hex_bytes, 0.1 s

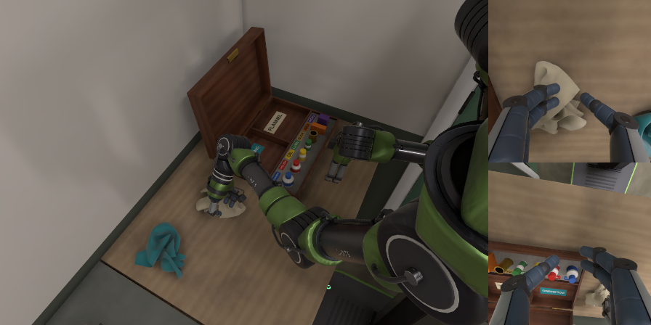R 238 831 607, -11 99 6, -28 3 -96, 30, tips 0 -24 146, 12 23 147, -12 23 147. L -97 934 546, 0 100 0, -61 0 -79, 29, tips 0 24 146, 12 -23 147, -12 -23 147. Base. Camera 983, -3 79 61, 100 3 0

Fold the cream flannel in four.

800800800800800800C278008008008008008008008008007FC800811800800800C3F800800800800800800800800800800800800
